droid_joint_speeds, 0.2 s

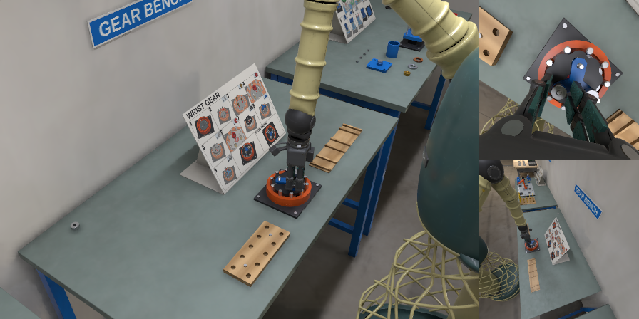R joints 135 1 15 130 -60 -12 69, 528 -113 81, -1 2 -100, 1 -100 -2, 35. Torso joints 736. Base. Camera 455 971 1019, 18 -76 -62, -98 -22 -1

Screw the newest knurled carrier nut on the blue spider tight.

[-0.02, 0.09, 0.05, 0.01, -0.38, -0.07, -0.64, 0.69, 0.000, 0.000, 0.000, 0.00]
